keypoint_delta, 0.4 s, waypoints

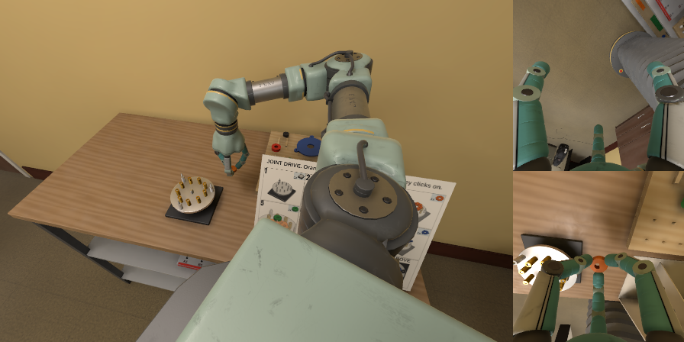R -76 508 473, 1 100 0, 82 -1 -57, 22, tips 0 -19 147, 17 9 146, -17 10 146. L -427 243 -158, 0 100 0, 53 0 85, 142, tips 0 82 147, 71 -41 147, -71 -41 147. Base. Head -58 48. Camera 627, 0 74 67, 100 0 0

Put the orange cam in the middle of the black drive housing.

R395505455516500496484500504t500506498i493497497m506497497 L500500500501499500501500500 B500500501 E500500
